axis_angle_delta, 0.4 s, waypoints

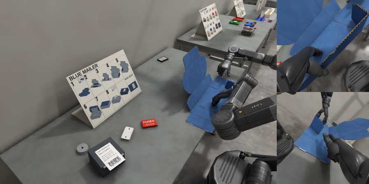R 430 -280 786, 0 31 -95, -1 95 31, 0, tips 55 104 74, 27 143 97, 5 40 64, -10 38 59, -24 37 54. L 312 55 807, -18 4 -98, -96 18 19, 72, tips 19 -17 127, 21 -104 125, 4 -104 124, -13 -107 122, -28 -104 102. Base. Camera 198 1049 1550, 48 -64 -60, -79 -61 1

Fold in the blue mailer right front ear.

right position: 4.6 -2.8 0.0; rotation: 0.33 0.06 -0.94 0.5; thumb: 0.1 0.0 0.0; index: 0.0 0.0 0.0; middle: 0.0 0.0 0.0; ring: 0.0 0.0 0.0; little: 0.0 -0.1 0.0
left position: -0.4 0.1 -0.9; rotation: 0.18 0.98 -0.03 2.3; gripper: 7.2; thumb: 0.1 -0.1 0.0; index: 0.0 -0.1 0.0; middle: 0.0 -0.3 0.1; ring: 0.0 -0.1 0.0; little: 0.0 0.0 0.0
base: 0.0 0.0 0.0
